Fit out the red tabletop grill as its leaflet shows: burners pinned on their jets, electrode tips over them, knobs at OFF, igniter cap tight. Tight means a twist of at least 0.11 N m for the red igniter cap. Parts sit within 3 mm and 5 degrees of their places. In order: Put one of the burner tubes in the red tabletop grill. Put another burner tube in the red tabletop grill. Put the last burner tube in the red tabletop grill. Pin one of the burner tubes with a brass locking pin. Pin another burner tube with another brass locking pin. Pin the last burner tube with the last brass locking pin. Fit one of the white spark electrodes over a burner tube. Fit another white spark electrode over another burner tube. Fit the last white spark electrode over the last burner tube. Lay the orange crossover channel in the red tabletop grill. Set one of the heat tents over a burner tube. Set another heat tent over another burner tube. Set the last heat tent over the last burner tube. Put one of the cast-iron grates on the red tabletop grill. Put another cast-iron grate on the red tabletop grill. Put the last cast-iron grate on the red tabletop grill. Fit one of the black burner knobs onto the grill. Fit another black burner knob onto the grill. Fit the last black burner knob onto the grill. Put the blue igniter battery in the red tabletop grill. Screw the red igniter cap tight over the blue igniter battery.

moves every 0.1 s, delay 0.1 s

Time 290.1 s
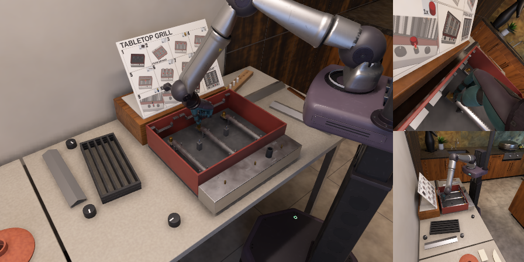C539 R504688496500600501565500576000t514543625i517553626m506544567r490542559l478541554e535562474

Rt502512496i502488496m500500499r499501499
Rt502513495i502487495m500500498r500501498l500500498
Rt502514495i502486494m500500497r500501498
Rt502515494i503485494r500501498l500501498
Rr500501498
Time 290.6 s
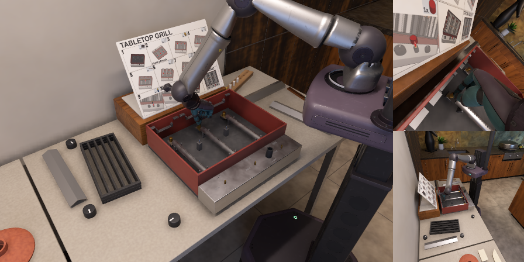C539 R504689496500600501565500576000t514543624i517553626m506544564r490543558l478541552e535562474

Rm500501499
Rm500501499
hold
hold
hold
R502503500l500500499
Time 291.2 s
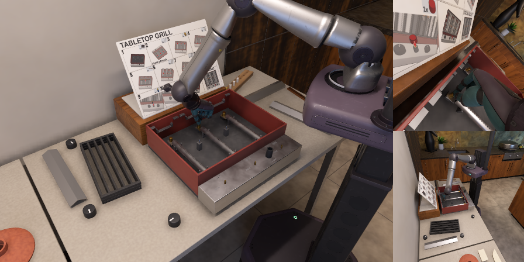C539 R504689496500600500565500576000t515544624i519553626m506545563r490543556l478542551e535562474

R502504500
R502505500
R501505500
R501505499
R501505499
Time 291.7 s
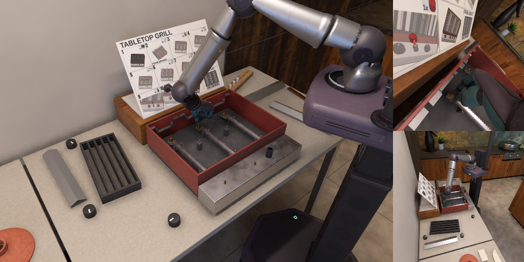C539 R504689496500600501565500576000t514544624i519553626m506545563r490543556l478542551e534563474

R502506499
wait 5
R501504500
R501502500
R501500501
R501498501
R501497501
R501497501
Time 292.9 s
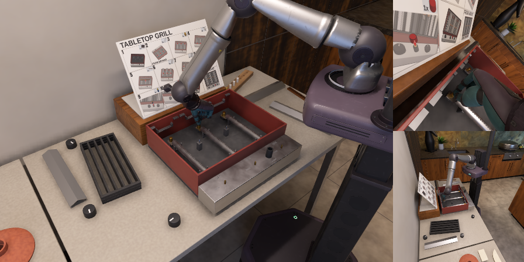C539 R504689496500600500565500576000t514544624i519552626m506545563r490543556l478542551e535563474

hold
R501498500
R501498500
hold
hold
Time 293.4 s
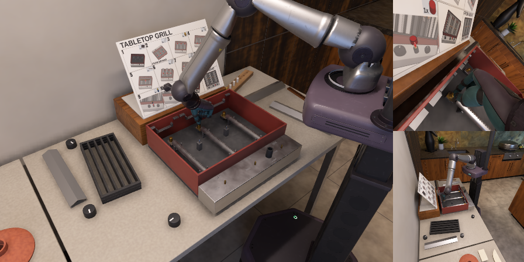C539 R504689496500600500565500576000t514544624i519552626m506545563r490543556l478542551e535562475

hold
Rt502514495
Rt502507497i500491496m500499502r500499502l500499501
Rt501494500i498503499m500500506r500496504l501499503
Rt500486500i497512500m500498508r500498508l501498507
Rt500486500i498513500m500499508r500499507l501499505
Ri498510500m500498505r500500505l500499503
Ri499504500m500500502l500500502
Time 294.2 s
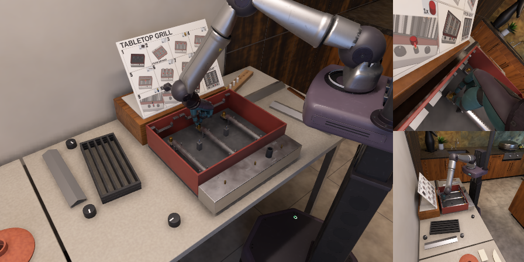C539 R504688496500600500565500576007t515531624i516563625m506543572r490540564l479540557e535562475

Rm500500502r500500502
Rl500500502
Rm500500501
Rl500500501
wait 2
R502502500
R502505501
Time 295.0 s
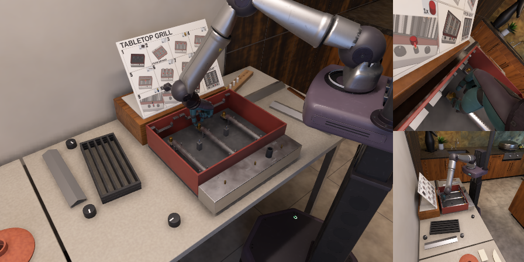C539 R504689496500600500565500576011t515528624i515565625m506543574r490540566l479540559e535562475

R502508501
R501509501
R501508500
R501506500
hold
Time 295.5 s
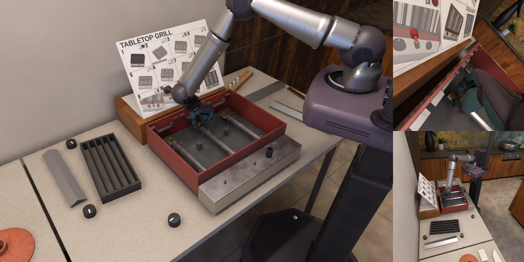C539 R504692496500600500565500576011t515528624i515565625m506543574r490540566l479540559e534565475

R501502500
hold
hold
hold
Rt500505500i500495500
hold
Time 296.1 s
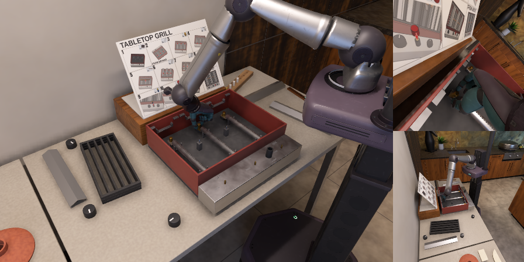C539 R504693496500600500565500576010t515529624i515565626m506543574r490540566l479540559e534565475

Ri500495500
Rt500504500i501494500
Rt500504500i501494500
Ri500499499
Rt500502499i500495498r500500499
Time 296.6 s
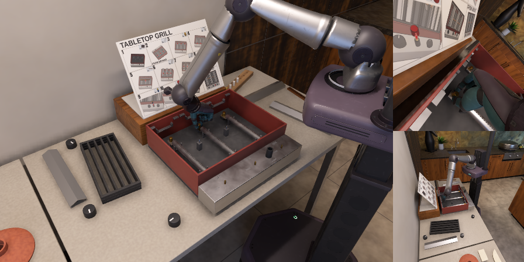C539 R504692496500600500565500576003t515534625i516559626m506543574r490540566l479540559e534565475

Rt501506498i501491497m500500498r500500498l500500499
Rt501509497i502488496m500500497r500500497l501500497
Rm500500497r500500497
R501499500t501509497m500500497r500500497
Ri502489497m500500497r500500497l500500498
Rm500500497r500500497l500500498
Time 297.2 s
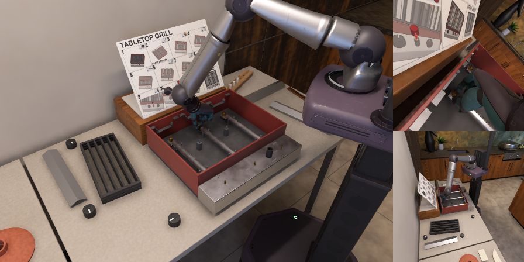C539 R504693496500600500565500576002t515534624i516558625m506544571r490540563l479540556e534565475

Rm500500497r500500497l500500498
Rm500500497r500500497l500501498
hold
R501498500m500500497r500501497l500501498
R501497500
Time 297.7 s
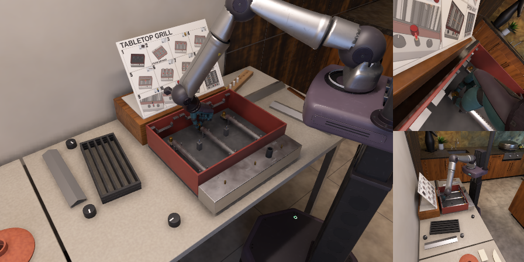C539 R504693496500600500565500576002t515534624i516558626m506544566r490540558l479541553e534565475

R501496500
R501496500m500501498r499501499l500501499
R501496500
hold
Rm500500499r500502499
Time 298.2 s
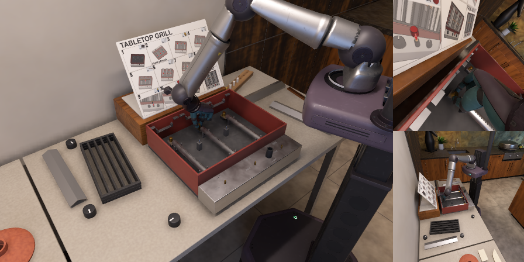C539 R504692496500600500565500576002t515535624i516559626m507545564r490542556l478542551e534565475

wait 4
Rt501504499i501494498
Rt501500500i500500501
Rt500498500i500502500
Rt500496500i500504500
Rt500493500i499507498m500500502r500499502l500499501
Rt500495500m500497504r500496504l500500503
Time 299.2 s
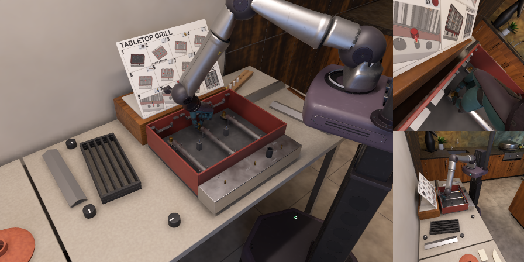C539 R504691496500600500565500576007t515532624i516562626m507545563r490543556l478542551e534564475

Rt500498500i499503499m500499507r500499505l500499503
Rm500500504r500499503l501498506
Rm500500503r500500506
Ri500499500m500500502l500500503
Rr500499504l500500502
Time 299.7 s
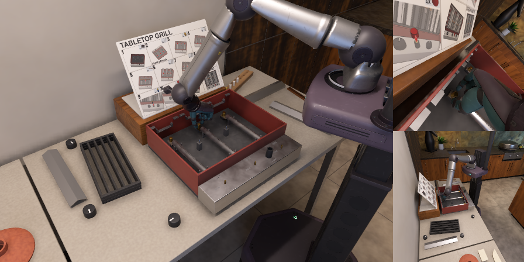C539 R504692496500600500565500576011t515528624i515566625m507543569r490541563l479539558e534564475

Rm500500502r500500502
Rm500500502
Rm500500502l501500501
R501498500m500500502
R501492501
R501485501m499501502e503488498
R502479501e505483498
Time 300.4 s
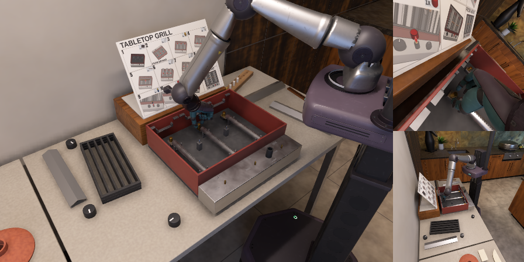C539 R504691496500600500565500576011t515528624i515566625m507543573r490540566l479539559e534564475

R502476500t500499500i500501500e506481497
R503471498500498500500
R505466496500496500500t500497500i500502500
R505461494500495500500
R506458494500494500500t500497500i499502500
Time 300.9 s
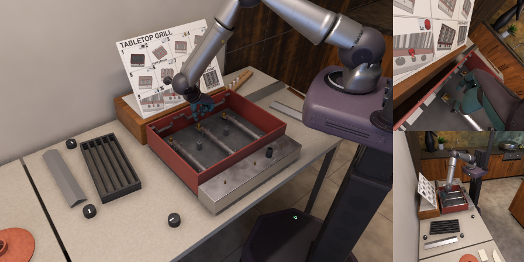C539 R505680496500600500563500578014t515527624i515567625m506544574r490540566l479539559e537555474

R506457494500494500500
R507459496499493499500
R515469507499489499500i500501500
R524480520500483498500
R531489530500479498500e519475506
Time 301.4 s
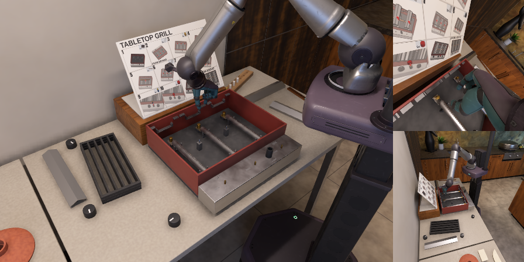C539 R509664496501600500552500586017t515524624i515569625m506544574r490540566l479539559e546539473

R533493534500477498500e519477506
R534495535500477498500
R535497535500477498500
R535496534500477498500
R535496534499477498500
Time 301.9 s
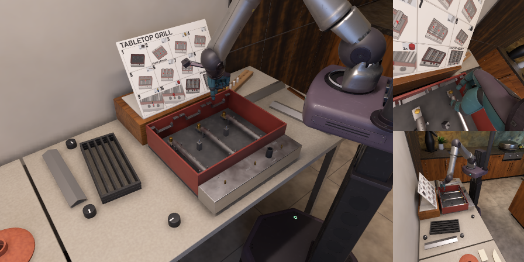C539 R521662508503600500525499597017t515524624i515569625m506544574r490540566l479539559e552532475

R535495534499477498500
R535496534500477497500
R535496534500477498500
R535496533500477498500
R536494533500477498500
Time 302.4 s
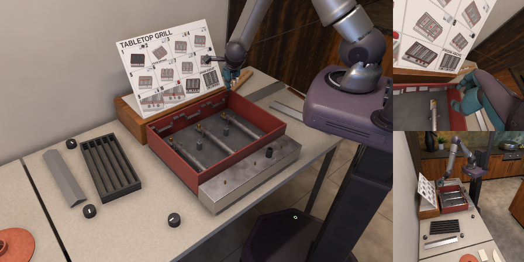C539 R534661522506600501492499600017t515524624i515569625m506544574r490540566l479539559e560526479

R534494532500477497500
R527497529501478497500
R517500526502478497500
R509504524503479497500
R506504524504479497500
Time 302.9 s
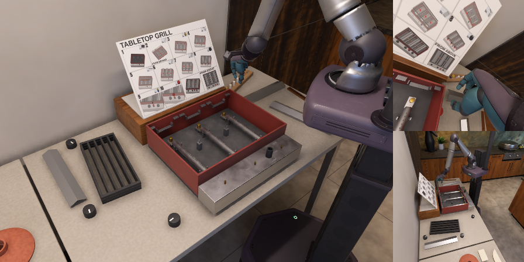C539 R546660535510599506459499591017t515524624i515569625m506544574r490540566l479539559e572524490

R506505524504479497500
R506504522504480497500
R505503516503485498500
hold
hold
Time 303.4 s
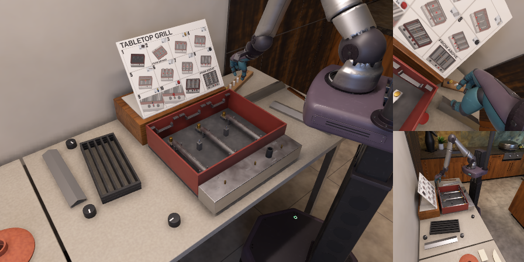C539 R547661544512598513439497579017t515524624i515569625m506544574r490540566l479539559e579526499

R500499500500499500500
R500499499
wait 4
R500500499
hold
hold
hold
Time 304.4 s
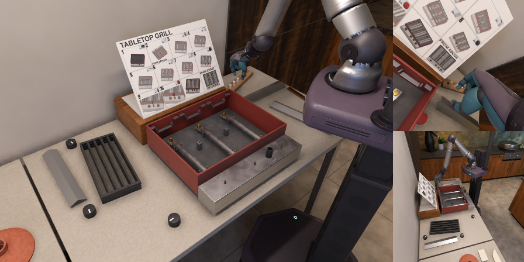C539 R547662544512598513438497578017t515524624i515569625m506544574r490540566l479539559e580526500

R502502506501493499500
R504504513502487498500
R505506520503481497500
R507506523504480497500
R506506522504479497500
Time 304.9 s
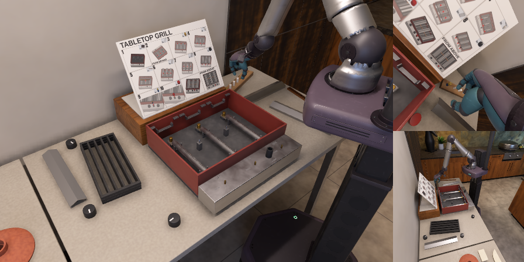C539 R548663549512598517426498567017t515524624i515569625m506544574r490540566l479539559e586529505

R507506522504479497500
R506505522504478497500
R506505522504478496500
R506505522504479497500
R505506522504479497500
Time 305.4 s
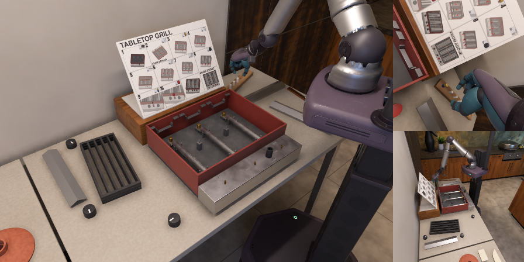C539 R550666559511596526409499542017t515524624i515569625m506544574r490540566l479539559e599535515

R500509523504479498500
R494513523505478499500
R489515524506478500500
R487515524506478501500
R487515523507479501500
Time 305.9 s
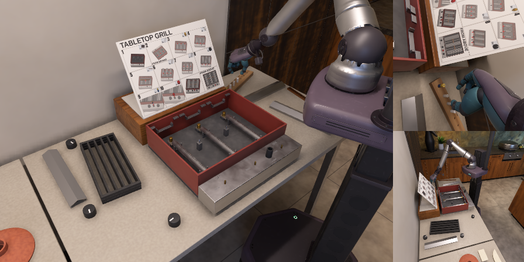C539 R547671568504594535401499512017t515524624i515569625m506544574r490540566l479539559e618549525

R487515523507479501500
R487516523507479501500e555586511
R487516524507479501500e547593505
R488516524507479501500
R489517523506480501500
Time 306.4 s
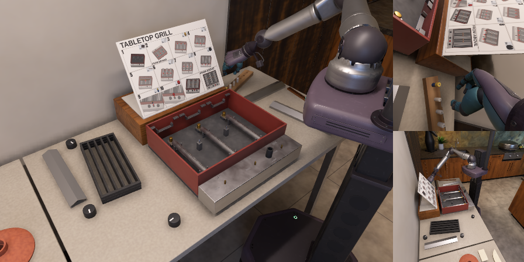C539 R542677577493590542401499485017t515524624i515569625m506544574r490540566l479539559e636575529

R492521516505485500500
R496525508
R498523501
R500519499
R500512498
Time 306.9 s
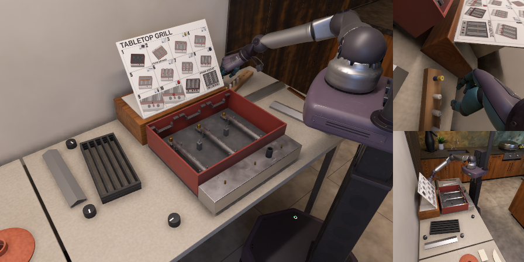C539 R539686583486588545405500470017t515524624i515569625m506544574r490540566l479539559e638600528

R500507499
R500503499
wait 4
R500499498
hold
hold
R501503498
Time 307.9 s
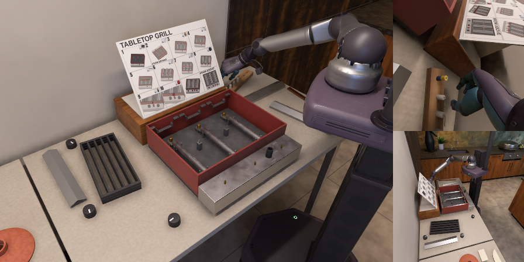C539 R539688583486588545405500470017t515524624i515569625m506544574r490540566l479539559e638602528

R501508498
R502512499
R502512499
R505508499
R507504498
